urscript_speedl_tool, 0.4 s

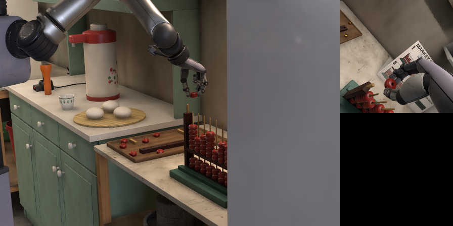R 58 363 1623, 0 100 0, 88 0 48, 18, tips 13 24 104, 20 55 105, 5 54 105, -9 36 47. Base. Camera 628, -1 25 97, 100 3 0

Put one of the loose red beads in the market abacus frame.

speedl(in_tool([-0.046, -0.008, 0.000, 0.00, 0.00, 0.00]), a=5)
rq_move(246)
set_thumb([0.000, 0.000, 0.000])
set_index([0.000, 0.000, 0.000])
set_middle([0.000, 0.000, 0.000])
set_ring([0.000, 0.000, 0.000])
set_base([0.000, 0.000, 0.000])
